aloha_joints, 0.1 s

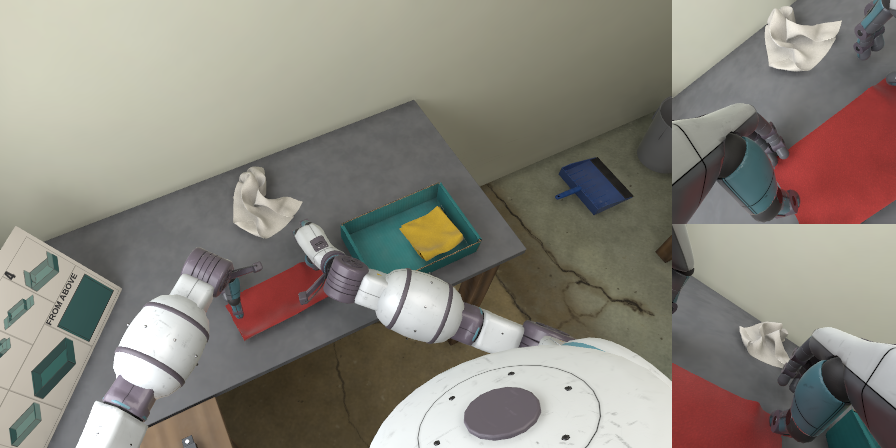R joints 40 23 -38 104 -15 -63 53, 749 -100 772, 37 -4 -93, 93 -9 37, 37, tips 21 29 153, 30 87 155, 6 87 154. L joints 77 37 -72 93 50 -74 47, 717 122 771, -33 5 -94, -93 13 34, 47, tips 21 -24 153, 30 -92 154, 5 -91 155. Torso joints 482. Base. Camera 112 144 2007, 46 -24 -85, -51 -86 -4
[1.347, 0.654, -1.260, 1.627, 0.868, -1.297, 0.814, 0.40, 0.021, -0.024, 0.153, 0.030, -0.092, 0.154, 0.005, -0.091, 0.155, 0.703, 0.410, -0.669, 1.823, -0.259, -1.103, 0.931, 0.31, 0.021, 0.029, 0.153, 0.030, 0.087, 0.155, 0.006, 0.087, 0.154, 0.482, 0.000, 0.000, 0.000]

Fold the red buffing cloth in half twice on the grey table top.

[1.346, 0.658, -1.259, 1.626, 0.869, -1.296, 0.810, 0.40, 0.021, -0.025, 0.153, 0.030, -0.093, 0.155, 0.005, -0.091, 0.155, 0.703, 0.409, -0.670, 1.821, -0.262, -1.100, 0.932, 0.32, 0.021, 0.028, 0.153, 0.030, 0.087, 0.155, 0.006, 0.088, 0.154, 0.481, 0.000, 0.000, 0.000]
